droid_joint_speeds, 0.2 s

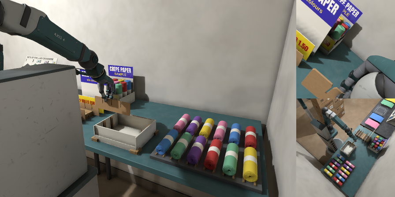R joints 87 3 117 21 5, 102 -499 141, 5 -3 -100, -1 -100 3, 0, tips 15 39 123, 20 52 125, 5 53 125. Torso joints 480. Base. Camera -461 170 432, 43 -84 -32, -89 -45 0

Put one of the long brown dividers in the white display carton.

[0.00, 0.00, 0.00, 0.00, 0.00, 1.00, 0.000, 0.000, 0.000, 0.000, 0.000, 0.000, 0.000, 0.000, 0.000, 0.000, -0.211, 0.000, -0.01]
